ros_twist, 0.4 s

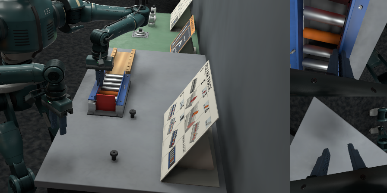R 520 -168 123, 0 0 -100, -100 0 0, 40. L 289 196 80, 0 0 -100, -76 -65 0, 4. Base. Camera 1458 -749 858, -60 63 -49, 70 71 5

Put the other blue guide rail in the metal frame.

right_twist: {linear: {x: 0.000, y: 0.000, z: 0.000}, angular: {x: 0.00, y: 0.00, z: 0.00}}
right_gripper: {position: 0.040}
left_twist: {linear: {x: -0.001, y: 0.000, z: -0.017}, angular: {x: 0.00, y: 0.00, z: 0.00}}
left_gripper: {position: 0.000}
cmd_vel: {linear: {x: 0.000, y: 0.000}, angular: {z: 0.000}}
